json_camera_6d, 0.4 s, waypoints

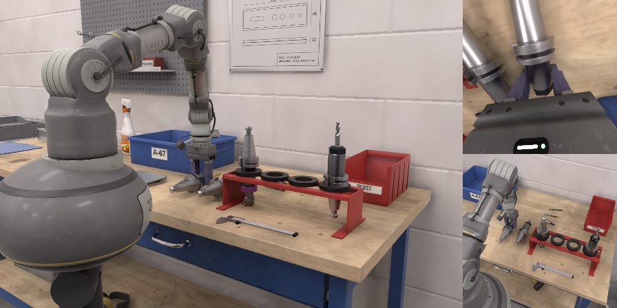R -101 87 1423, 1 98 20, -81 -11 58, 44. Camera 397, 0 -98 -20
{"arm": {"position": [-0.101, 0.087, 1.423], "rotation": [-0.588, 0.166, -0.792, -0.809, -0.110, 0.578], "gripper": 0.044}}

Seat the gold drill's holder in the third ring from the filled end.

{"arm": {"position": [-0.103, 0.087, 1.424], "rotation": [-0.588, 0.165, -0.792, -0.809, -0.110, 0.578], "gripper": 0.083}}
